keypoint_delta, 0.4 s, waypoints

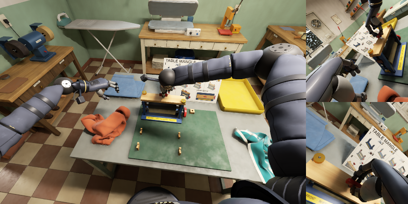R 63 495 487, 1 100 -1, 17 0 98, 12, tips 15 33 125, 24 61 126, 6 60 126, -10 40 66, -21 39 59. L -227 482 476, 29 93 24, -74 37 -57, 49, tips 15 -15 125, 24 -79 126, 6 -79 125, -10 -40 66, -21 -39 59. Base. Camera 709, 0 76 66, 100 0 0

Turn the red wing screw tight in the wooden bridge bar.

R500500500499500512501500486t505535482i496480493m499481490r500500495l501501495 L500500500497502497504498503t500500500i500500500m500500500r500500499l499500499 B500500500
